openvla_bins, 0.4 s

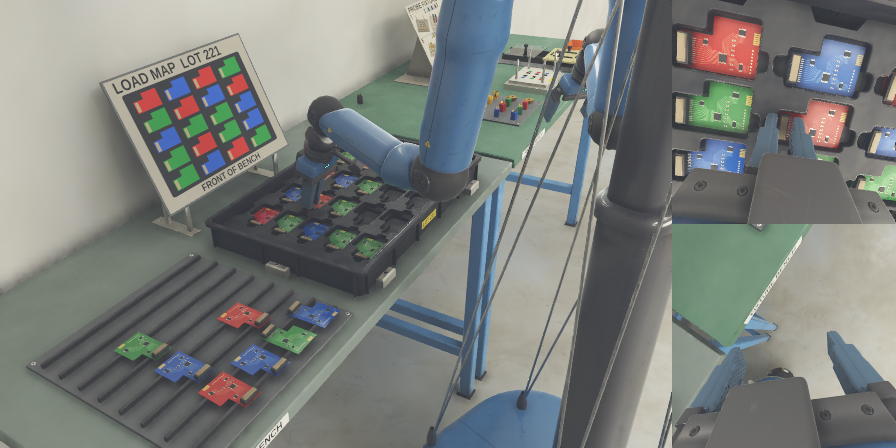R 599 -288 1631, -5 56 83, 98 -14 15, 94. L -59 -54 1421, -18 76 62, 54 -45 71, 17. Base. Camera 729, -4 -86 -51

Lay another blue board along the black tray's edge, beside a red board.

128 128 128 128 128 128 255 126 120 89 129 156 145 67 128 128 128
